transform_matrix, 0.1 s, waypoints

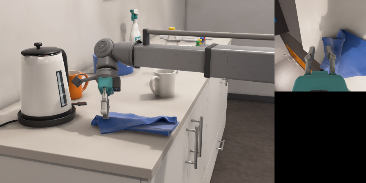R 647 -595 54, 29 55 -79, -38 -69 -62, 30. Camera 962 282 396, -41 -86 -29, -90 43 -1
matrix: 0.876 -0.384 0.291 0.647 -0.482 -0.685 0.546 -0.595 -0.011 -0.619 -0.785 0.054; gripper: 0.030

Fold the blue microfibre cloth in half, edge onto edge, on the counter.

matrix: 0.876 -0.389 0.286 0.648 -0.482 -0.695 0.533 -0.595 -0.008 -0.605 -0.797 0.052
